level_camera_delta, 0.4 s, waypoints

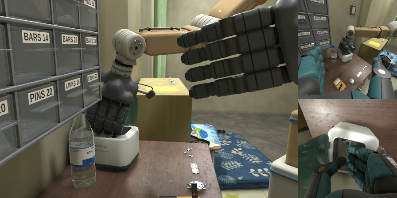R -135 244 751, -30 95 12, -8 10 -99, 5, tips 0 -17 180, 43 14 183, 14 14 183, -14 14 183, -43 14 183. L 145 19 464, -64 24 73, 73 -10 68, 156, tips 0 97 180, 43 -93 183, 14 -93 183, -14 -93 183, -43 -93 183. Camera 361, 0 20 98, 100 0 0

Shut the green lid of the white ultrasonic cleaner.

R549369502485523498499t500499500i500500500m500500500r500500500l500500500 L500500500500500500500
